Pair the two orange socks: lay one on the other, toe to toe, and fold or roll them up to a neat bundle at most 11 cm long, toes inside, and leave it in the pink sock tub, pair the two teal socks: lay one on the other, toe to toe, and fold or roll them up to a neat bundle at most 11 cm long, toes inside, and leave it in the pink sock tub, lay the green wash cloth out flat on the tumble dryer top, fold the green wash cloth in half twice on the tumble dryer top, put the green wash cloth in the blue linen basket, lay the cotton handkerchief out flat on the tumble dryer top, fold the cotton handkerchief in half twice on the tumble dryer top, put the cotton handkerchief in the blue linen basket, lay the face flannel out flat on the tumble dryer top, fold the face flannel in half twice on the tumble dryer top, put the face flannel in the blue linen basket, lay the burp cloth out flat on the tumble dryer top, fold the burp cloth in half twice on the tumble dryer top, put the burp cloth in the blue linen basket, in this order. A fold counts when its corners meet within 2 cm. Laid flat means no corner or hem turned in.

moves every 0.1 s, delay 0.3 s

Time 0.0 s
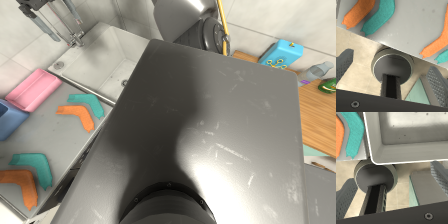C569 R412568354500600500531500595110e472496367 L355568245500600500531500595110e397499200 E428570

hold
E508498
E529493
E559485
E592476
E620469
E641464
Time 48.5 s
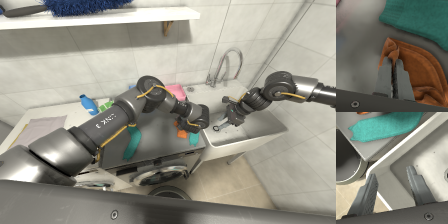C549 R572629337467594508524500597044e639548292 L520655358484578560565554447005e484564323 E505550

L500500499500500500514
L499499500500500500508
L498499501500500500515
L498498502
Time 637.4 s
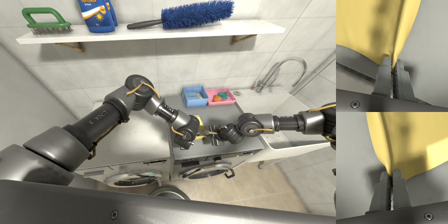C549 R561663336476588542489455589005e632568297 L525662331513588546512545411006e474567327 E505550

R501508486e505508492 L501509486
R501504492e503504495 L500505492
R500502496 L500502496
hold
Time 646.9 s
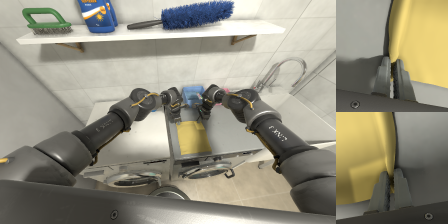C549 R557675373480598490487507599008e574576322 L521675369522598496512493401007e473578325 E505550

R501479490506500500500 L501480489505500501500
R501480488506500501500 L501481487505500501500
R502482485505500501500 L501482485506500500500
R502484484505500501500 L502484484506500500500
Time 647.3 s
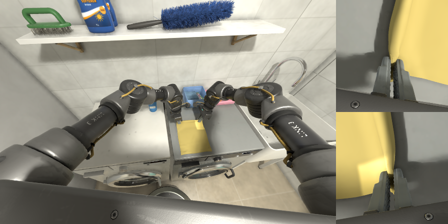C550 R558669371479598496487502599008e587568321 L521668367521598502513499401007e465571330 E505550

R502486482506500501497 L502486482506500501500
R502488481506500501500 L502488481505500501500
R502490480505500501500 L502490480505500501500
R502491479505500501500e523492488 L502491480505500501500
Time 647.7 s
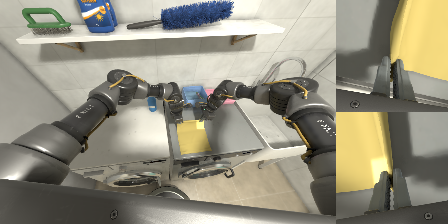C549 R558661365479598504487493599007e602561318 L522661361520597510513508401007e458564333 E505550

R503492479505500501500e522493488 L502492479505500501500
R503493479505500501500e520495488 L502494478505500501500
R502495478505500501508 L503495478505500501500
R502496478505500501500 L503497478505501501500
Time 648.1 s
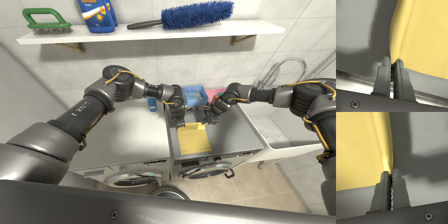C549 R559656357478597513488484598004e614558312 L523656353519597518513516402006e456560334 E505550

R503500477505500501500 L503500477505501501500e511497498
R503501478505500501500 L502501478505500501500
R503503478505500501500 L503502479505500501500
R503505478505500500500 L503504478505500501500
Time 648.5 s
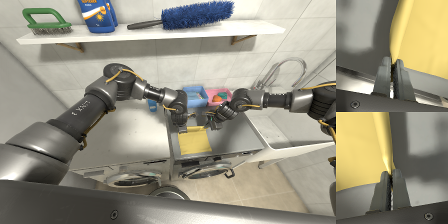C549 R560654348477595520488477597005e622557307 L524654344518595525512523404006e458559334 E505550

R502506479505500500500 L502506478505500501500
R502507479506500501500 L502507478506500501500
R502508480506500501500 L502509479506500501500
R503511481506500501500 L503511481506500501500
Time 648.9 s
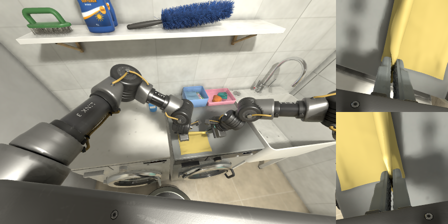C549 R562655339476593527488469594005e629559301 L525655335517593532512531406006e464559332 E505550

R503513482506500501500e510515485 L502513483506500501500
R501516485506500501500e510518485 L502515485506500500500
R501517488506500501500 L501517487506500501500
R501519491505500501500 L501520490505500501500
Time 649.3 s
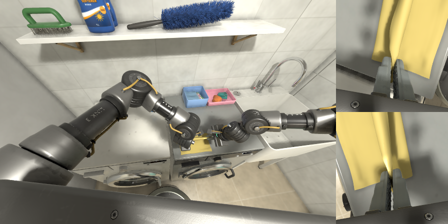C549 R563658331475590535489462592005e635565295 L526658326515590540511539408006e473564328 E505550

R501519493504500500500 L501519493504500500500
R500515496503500500500 L500515496503500500500e501520494
R500509499 L499510499e497517496
R499504500 Le496510499
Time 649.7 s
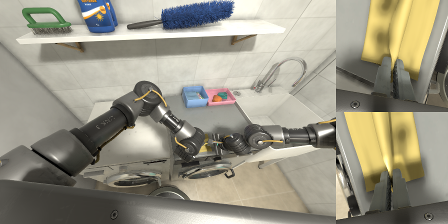C549 R563666325474587542489454588005e638573289 L527666320515587547511546412006e481571323 E505550

R499502500501500500500
L500500500
hold
hold
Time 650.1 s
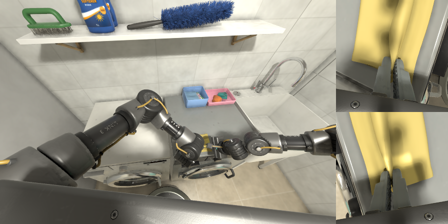C549 R563670324474586544489452587005e639578286 L527670320515586549511548413006e481577322 E505550

R500498501499500500500 L499498501
R500495503498500500500 L499495503498500500500
R499491507496500500500 L499491507496500499500
R498488510495500499500 L498488510495500499500
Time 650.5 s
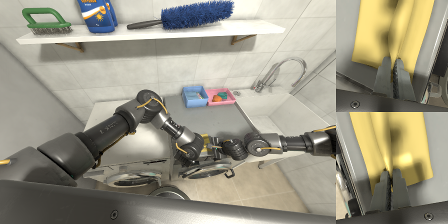C549 R563670324474585545489451587005e639578286 L527670320515586549511548413006e480578322 E505550

R498487512494500499500 L498487512494500499500
R498487513493500499500 L498487513494500499500
R498487514493500499500 L498487514494500499500
R498487514493500499500 L498488514493500499500
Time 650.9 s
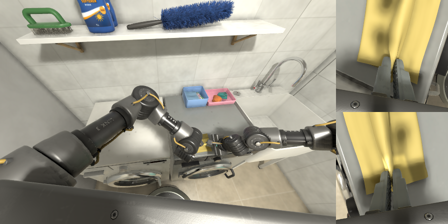C549 R563667327474587541489455589005e637574290 L527667322515588546511544411006e476574325 E505550

R498489515493500499500 L498489515493500499500
R498490516494500499500e487483516 L498490516494500499500
R498491516494500498500 L498492516494500500500
R498493517494500499500 L498492517494500499500
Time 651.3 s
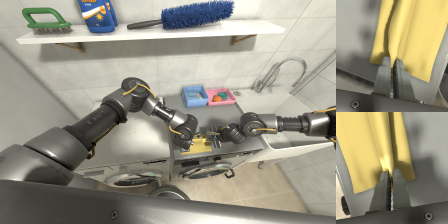C549 R562662332475591532489464593005e633567296 L526662328516591537512536407006e468569329 E505550

R498494517494500499500 L497494517494500499500e486491505
R498496516495500499500 L497496517495500499500
R498497512496500499500 L498497512496500500500
R499499507 L499499507
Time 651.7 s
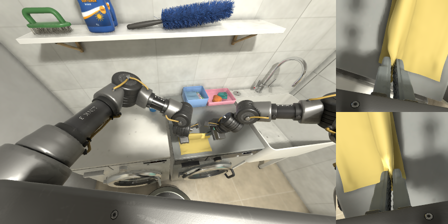C549 R561658339476594524488473596005e628560302 L525658335517594529512527404006e462565332 E505550

R500500502 L500500501
R501501496501500500500 L501501496501500500500
R501503491503500501500 L501503491503500500500
R502505487505500501500 L501505487505500501500
